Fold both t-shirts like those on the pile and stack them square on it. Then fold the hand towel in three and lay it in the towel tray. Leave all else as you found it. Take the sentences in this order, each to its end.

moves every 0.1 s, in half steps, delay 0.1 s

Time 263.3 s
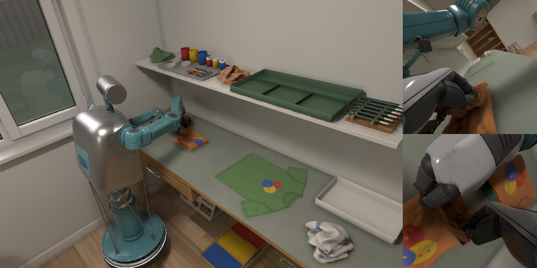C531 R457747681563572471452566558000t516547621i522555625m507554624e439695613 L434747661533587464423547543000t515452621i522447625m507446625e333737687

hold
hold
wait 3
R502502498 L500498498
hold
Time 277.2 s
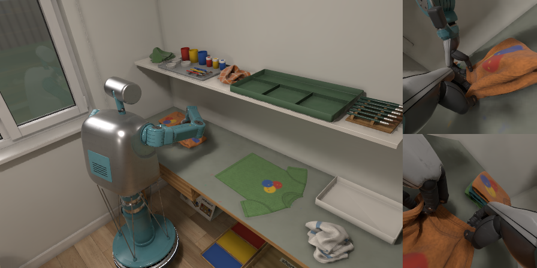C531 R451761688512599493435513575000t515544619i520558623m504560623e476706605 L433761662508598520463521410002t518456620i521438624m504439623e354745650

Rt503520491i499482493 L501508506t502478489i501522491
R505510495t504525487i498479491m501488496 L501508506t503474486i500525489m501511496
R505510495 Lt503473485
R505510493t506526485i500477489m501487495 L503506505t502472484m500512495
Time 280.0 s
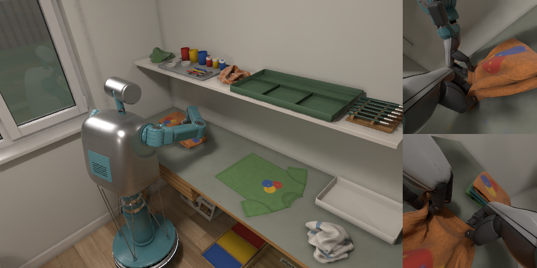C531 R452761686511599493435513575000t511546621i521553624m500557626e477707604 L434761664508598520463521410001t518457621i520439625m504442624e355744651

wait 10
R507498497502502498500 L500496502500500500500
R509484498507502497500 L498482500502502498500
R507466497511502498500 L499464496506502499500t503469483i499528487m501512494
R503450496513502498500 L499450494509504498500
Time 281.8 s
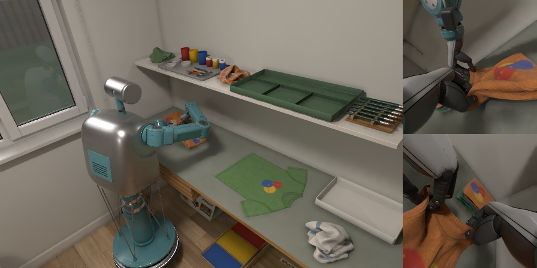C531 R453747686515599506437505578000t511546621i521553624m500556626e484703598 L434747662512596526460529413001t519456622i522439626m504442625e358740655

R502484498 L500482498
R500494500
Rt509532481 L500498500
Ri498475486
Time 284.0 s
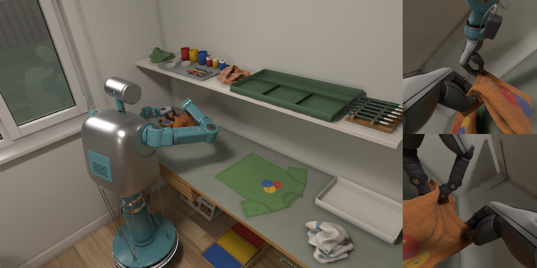C531 R460716680516591538473468591000t512545622i522553625m505557627e495699579 L432717667533588536441548435000t520456621i523439626m505442625e355730670

R494462491511516514500 L484460529503518496500e464474538
R489464492511514514500 L481460535503518496500e457470543
R487466491511514514500 L480462539503516496500e455478534
R485468491511516516500 L482466541503516496500
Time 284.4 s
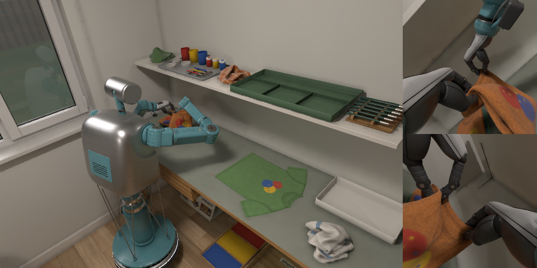C531 R458708678511589544487458590000t512545622i522553625m505557627e495699578 L429708673539586533435551444000t520455621i523439626m505442625e349725677

R485470491511516516500 L482470541503518496500
R483474493511514514500 L481474543503516496500
R485482495510512510500 L484480538503514496500
R491488496509510508500 L488486528502510498500
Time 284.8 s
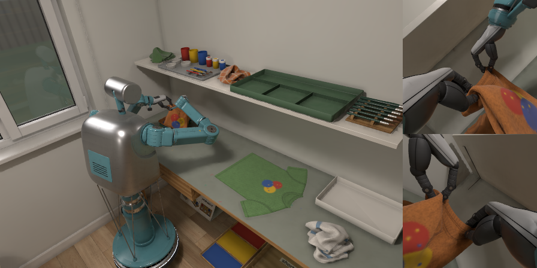C531 R455701676506586550502450586000t512545622i522553625m505557627e495701579 L426701681545584529430554454000t520455621i523439626m505442625e339722682

R496494499 L493494515500506498500
R498498500502502502500 L497498506
hold
hold
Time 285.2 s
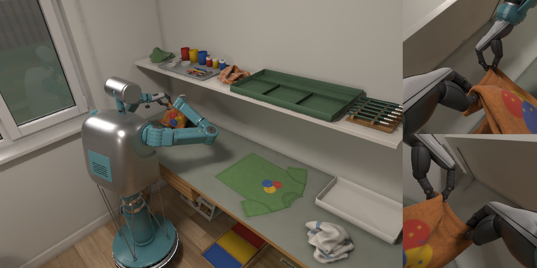C531 R453700676505584553508446584000t512545622i522553625m505557627e494702580 L424699685548584527428555458000t520455621i523439626m505442625e334722683

hold
hold
hold
hold
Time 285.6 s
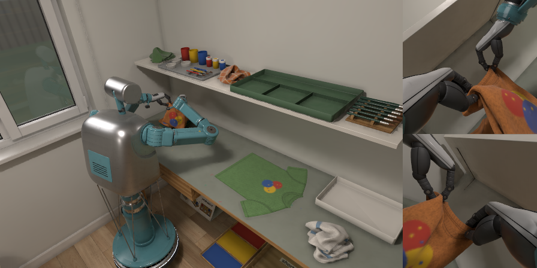C531 R453700676505584554508446584000t512545622i522553625m505557627e494702580 L424699685548584527428555458000t520455621i523439626m505442625e334722683

hold
hold
hold
hold
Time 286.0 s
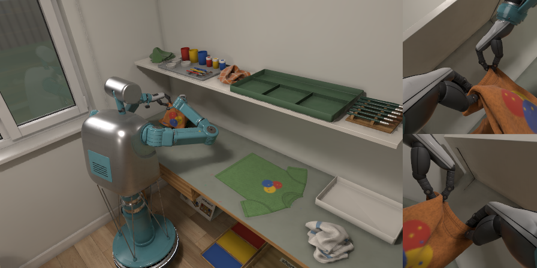C531 R453700676505584553508446584000t512545622i522553625m505557627e494702580 L424700685548584527428555458000t520455621i523439626m505442625e334722683

hold
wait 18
L500500500e520522483
Le540544463
Le548550450
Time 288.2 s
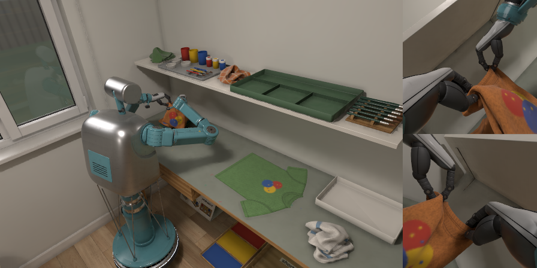C531 R453700676505584553508446584000t512545622i522552625m505557627e494702580 L424700685548584527428555458000t520455621i523439626m505442625e335723682

Le551546447
Le554540445
Le549532448
hold
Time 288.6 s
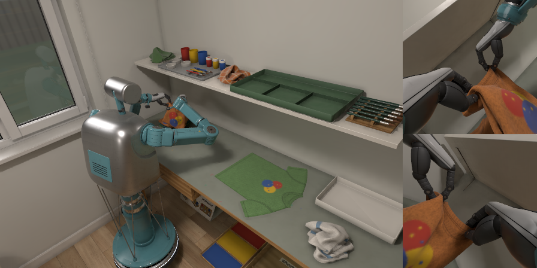C531 R453700676505584553508446584000t512545622i522552625m505557627e494702580 L424700685548584527428555458000t520455621i523439626m505442625e346734671

hold
hold
hold
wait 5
R492498511500502500500 L490498518500502502500e483494515
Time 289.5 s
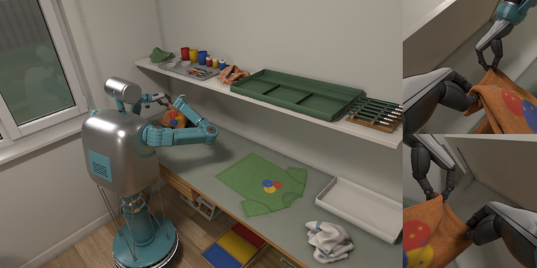C531 R453700676505584553508446584000t512545622i522552625m505557627e494702580 L424700685547584528428555458000t520455621i523439626m505442625e349735667

R483496525498506500500 L482498539500506502500e461484533
R470496541498512500500 L474498562499510504500e450482537
R462498548500514500500 L469500577499514504500
R457498553500514500500 L467496583497514504500
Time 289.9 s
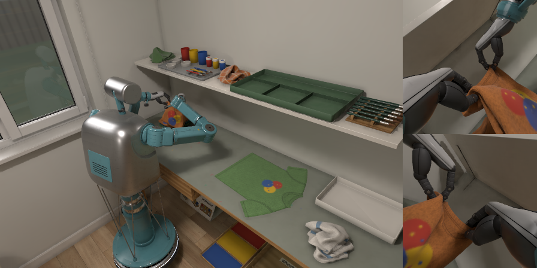C531 R450699681507585552512447584000t512545622i522553625m505557627e491702587 L421699692547585526425553460000t520455621i523439626m505442625e343733672

R458498559500514500500 L467496585497514504500
R457500563498516500500 L467502583499516506500
R456504561498516500500e441484570 L466506581498518508500
R456506561498516502500e439482563 L464508579496518507500
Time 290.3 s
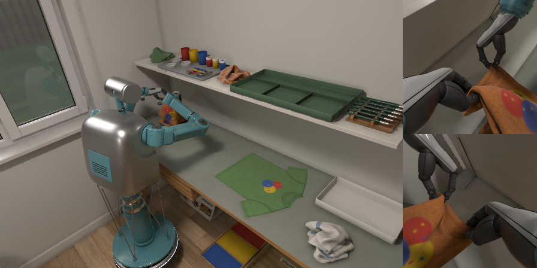C531 R441699693512585551521448583000t512545622i522553625m505557627e480701603 L415699709546587519419550468000t521455621i523439626m505442625e335728678

R457508561498514502500 L465510577496518507500
R463506552498512500500 L471510566499514506500
R474508540498510500500 L478508551499510504500
R488504522 L488504528499506504500
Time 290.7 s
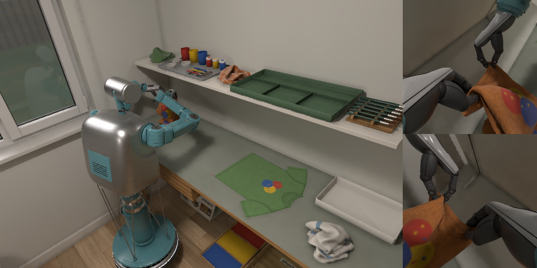C531 R432701705517587547530450581000t512545622i522553625m505557627e467698615 L408702724544589511413545478000t521455621i523439626m505442625e331722683

L496500511500502502500
hold
hold
R500500498
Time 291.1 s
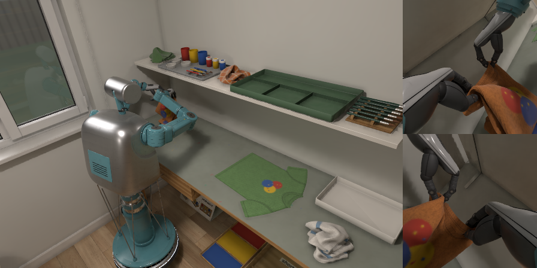C531 R431701708518587546531450581000t512545622i522553625m505557627e463698617 L407702727543590510412544480000t521455621i523439626m505442625e330720684

hold
hold
hold
hold
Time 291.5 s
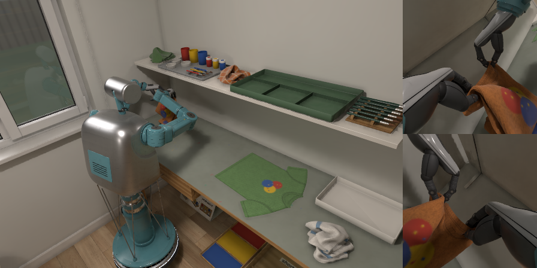C531 R431701708518587547531450581000t512545622i522553625m505557627e463698617 L407702727543590510412544480000t521455621i523439626m505442625e330720684

hold
hold
hold
hold
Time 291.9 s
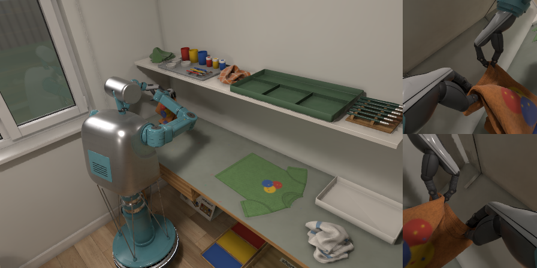C531 R431701708518587546531450581000t512546622i522553625m505557627e463698617 L407702727543590510412544480000t521455621i523439626m505442625e330720684

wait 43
R505502497 L502514498
R507506495498502502500 L507526497500502502500
R509514496496504501500 L511538494499504504500
R511520496496504501500 L511546496499504504500
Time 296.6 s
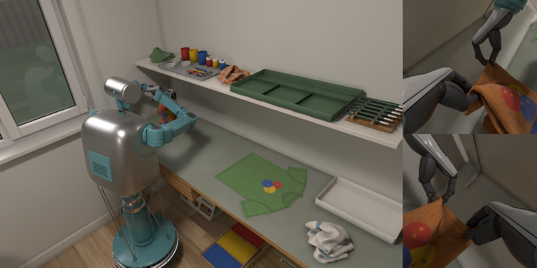C531 R431702708518587545532451581000t512546622i522553625m505557627e464698617 L408705727542590509412543481000t521455621i523439626m505442625e330721684

R509526498495504503500 L510552500499504504500
R508532502495504503500 L511550504499506504500
R514538513493504503500 L515550517500506502500
R526544525493504503500 L522548533500506502500
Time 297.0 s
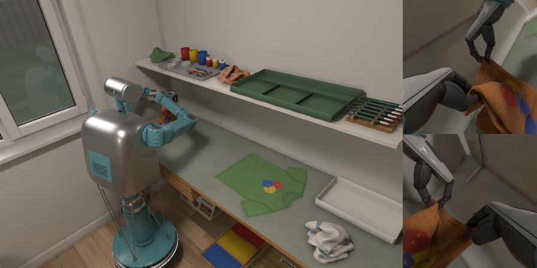C531 R433708708518589542536454582000t512546622i522553625m505557627e464700616 L410715727540591507410541484000t521455621i523439626m505442625e330724682

R537554542493506503500e491506504 L532550547500508502500
R545562554493506503500e486504508 L539550559502508500500
R544564556493506505500 L541556559502506500500
R537568552493504505500e473500513 L539560552500504500500
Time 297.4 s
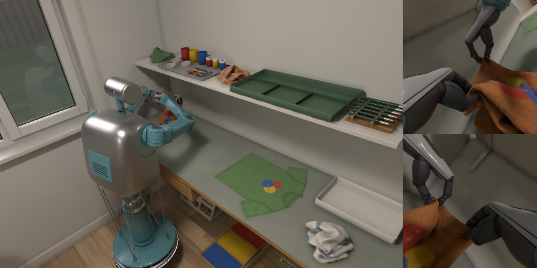C531 R441720717518592536540460582000t512546622i522553625m505557627e461702618 L417726737540591505409540490000t521455621i523439626m505442625e336721683

R530564543493504503500e477486516 L530558545500504500500
R530556536495506503500e477478516 L523550537
R525550529495506503500e475482515 L517542530502500500500
R518544522497504504500e475486513 L512532523
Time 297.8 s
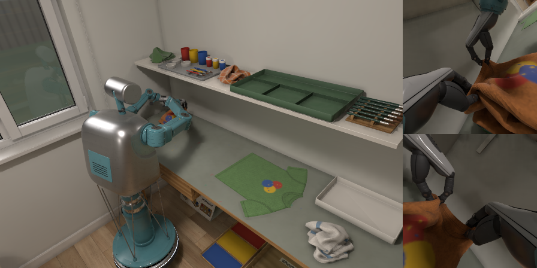C531 R447733726517594531544465583000t512546622i522553625m505557627e455700621 L423737746540591503409540492000t521455621i523439626m505442625e346713685

R511534514498504502500e478492510 L508524514
R507520507498504502500e482494507 L505512507
R504512503 L504506503
hold
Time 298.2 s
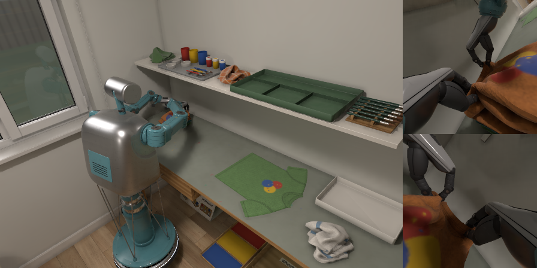C531 R448739728516594528546467582000t512546622i522553625m505557627e450698623 L424741748540591504409541492000t521455621i523439626m505442625e350708686

hold
hold
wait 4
R496500499498500502500 L494502501500502502500
R492502498498502502500 L490502500
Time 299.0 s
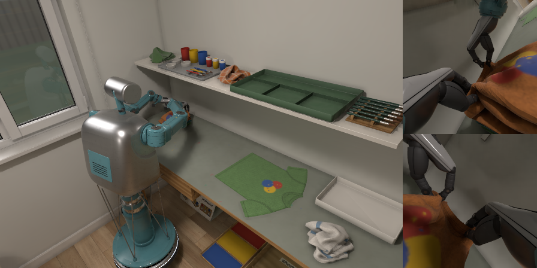C531 R449739728516595528547467582000t512546622i522553625m505557627e450698624 L425741748540591504409540492000t521455621i523439626m505442625e350708686

R486504499495502503500 L486500499501502504500
R482506497493502503500 L482502497501504506500
R482506497493504505500 L480502496498504508500
R484506499493504505500 L482502497499504506500
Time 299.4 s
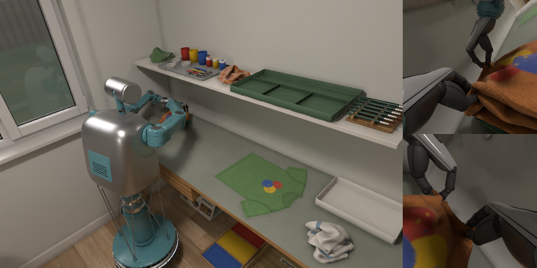C531 R446740728515596525548471583000t512546622i522553625m505557627e447697624 L422741748538593503408538494000t521455621i523439626m505442625e349708686

R488504500495502503500 L484502497499502504500
R490502500496502501500 L486502497499502504500
hold
hold
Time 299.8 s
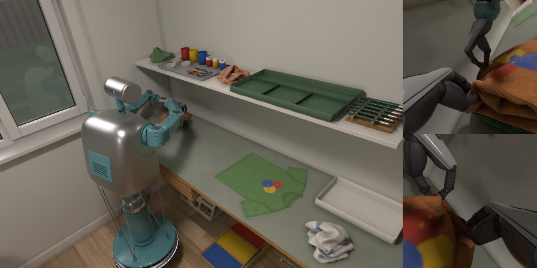C531 R443741728513597521551475583000t512546622i522553625m505557627e443697626 L419742747534594502406534495000t521455621i523439626m505442625e347709686

hold
hold
hold
hold
hold
hold
R500500500
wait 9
R501484496502498498500e521490496 L500490498500498498500
R500466492507496497500e542480492 L501476496501496496500
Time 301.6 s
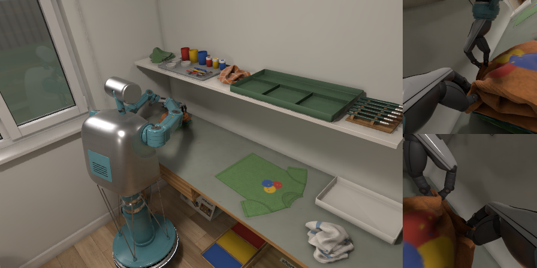C531 R443741728513597521551476583000t512546622i522553625m505557627e442696626 L419742747534594501406534496000t521455621i523439626m505442625e347709686

R497448485509494496500e556476486 L494462487501494496500
R490436478511494494500e556476484 L487450481501494494500
R483428472511492494500 L482442476502494492500
R478426469511492494500 L479434473500492492500
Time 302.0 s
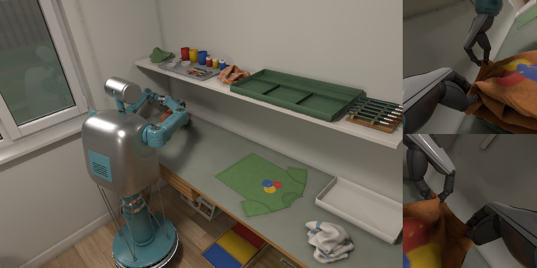C531 R442731725515595527547469583000t512546622i522553625m505557627e452692624 L418735745537593504407537493000t521455621i523439626m505442625e342715685

R470418464511492494500 L470426464499490494500
R461412458511490494500 L459422457499490494500
R454416452511490494500e529462485 L452424452501490494500
R453432450511490496500e520466490 L450432454501490496500
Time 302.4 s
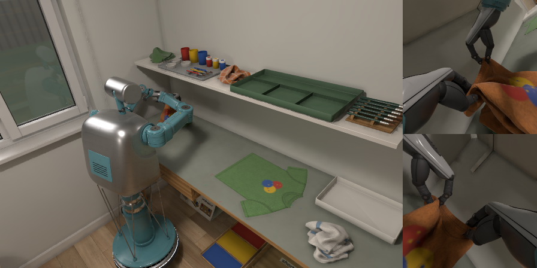C531 R436714718517591537540459582000t512546622i522553625m505557627e461686620 L412719737541591507410542487000t521455621i523439626m505442625e334720684

R457450457507494495500 L454448456498492498500
R462462464505496497500 L461460462498492500500
R470478474504498499500 L469478471498492500500
R481488480 L478488479
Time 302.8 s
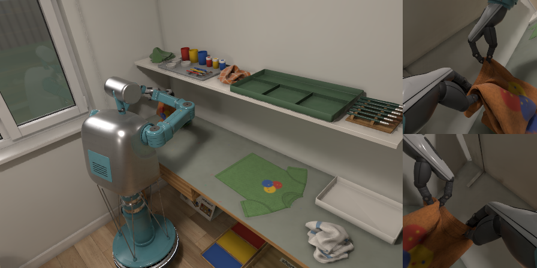C531 R427703710518588543534453581000t512546622i522553625m505557627e464681619 L404709729543590510412544482000t521455621i523439626m505442625e326723683

R492496490 L488496489
R496498497
hold
hold
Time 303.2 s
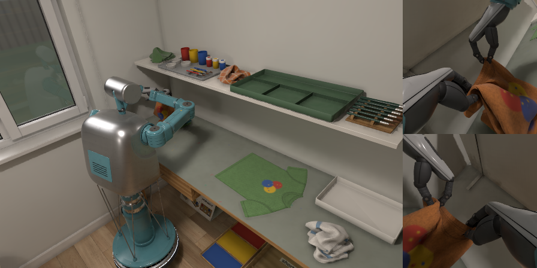C531 R424701706518588545534452581000t512546622i522553625m505557627e464680619 L400706725543590511413544479000t521455621i523439626m505442625e323724682

hold
hold
hold
hold
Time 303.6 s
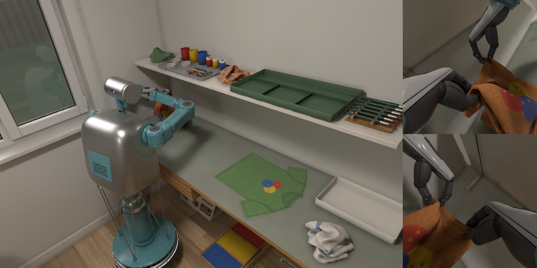C531 R424701706518588545534452581000t512546622i522553625m505557627e464680619 L400706725543590510413544479000t521455621i523439626m505442625e323724682

hold
hold
hold
hold
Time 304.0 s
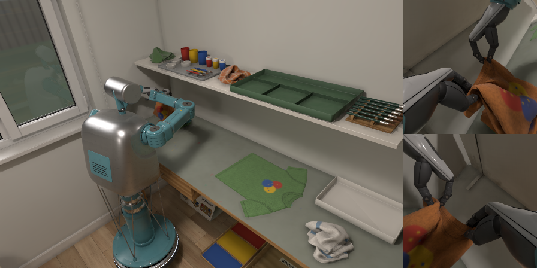C531 R424701706518588545534452581000t512546622i522553625m505557627e463680619 L400706725543590510413544479000t521455621i523439626m505442625e323724682

hold
hold
hold
hold
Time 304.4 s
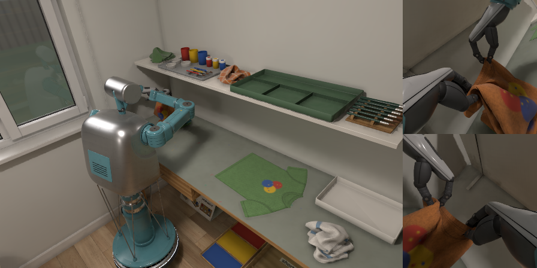C531 R424701706518588545534452581000t512546622i522553625m505557627e463680619 L400706725543590510413544479000t521455621i523439626m505442625e323724682

hold
hold
hold
hold
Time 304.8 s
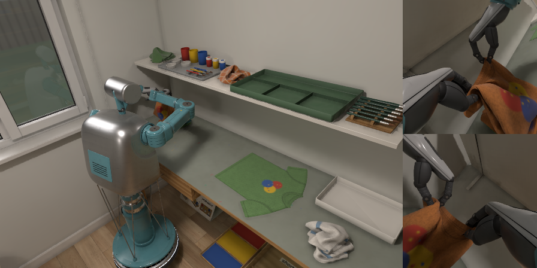C531 R424701706518588545534452581000t512546622i522553625m505557627e463680619 L400706725543590510413544479000t521455621i523439626m505442625e323724682

hold
R505508497 L502512498500500502500e507508495
R509518496498500500500 L507526495499502504500
R513530494496502501500 L509538494499504506500
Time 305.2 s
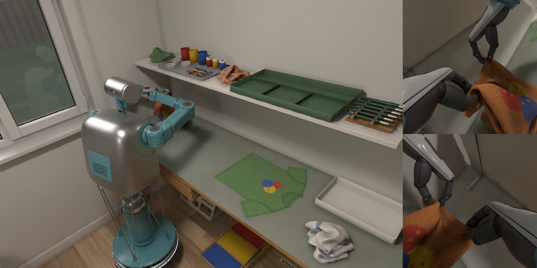C531 R424701706518588545534452581000t512546622i522553625m505557627e464681619 L400707725542590510412544479000t521455621i523439626m505442625e324724682

R515540499496502501500 L511546498499506506500
R520548510493502503500e504516499 L516550511499508504500
R528552524491504502500 L525550527499510504500
R543554543491506504500 L535550548499510504500
